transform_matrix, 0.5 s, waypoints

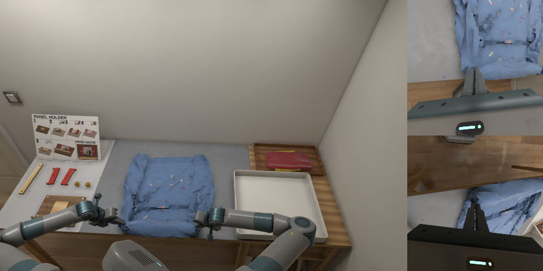R 511 -128 69, 27 36 -89, 13 91 40, 4. L 502 264 71, 27 -36 -89, 16 -90 41, 4. Base. Camera -127 -174 1349, 71 3 -70, 5 -100 2
right matrix: -0.955 0.130 0.268 0.511 0.224 0.906 0.359 -0.128 -0.196 0.402 -0.894 0.069; gripper: 0.004
left matrix: 0.948 0.162 0.274 0.502 0.256 -0.899 -0.355 0.264 0.189 0.407 -0.894 0.071; gripper: 0.004
base: 0.000 0.000 0.000

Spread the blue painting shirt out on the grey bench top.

right matrix: -0.971 0.164 0.176 0.480 0.222 0.892 0.393 -0.131 -0.092 0.421 -0.902 0.059
left matrix: 0.962 0.195 0.193 0.476 0.256 -0.887 -0.384 0.266 0.096 0.419 -0.903 0.060; gripper: 0.003
